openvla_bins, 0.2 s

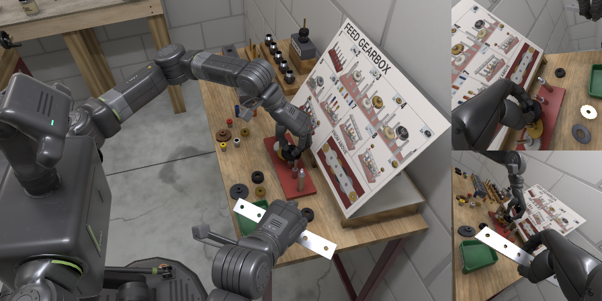R 119 159 709, 30 37 88, 47 -86 20, 26, tips 16 25 124, 24 66 125, 7 67 125, -10 43 56, -22 42 51. L 177 -5 898, 10 66 75, -88 -29 37, 11, tips 15 -31 124, 23 -56 125, 6 -58 125, -10 -43 56, -22 -42 51. Base. Camera 782, -10 -66 -74

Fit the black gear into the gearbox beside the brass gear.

128 128 128 128 128 128 30 128 128 128 128 128 128 128 128 128 128 128 128 128 128 128 128 130 131 128 128 128 0 128 128 128 128 128 128 128 128 128 128 128 128 128 128 128 128 128 128
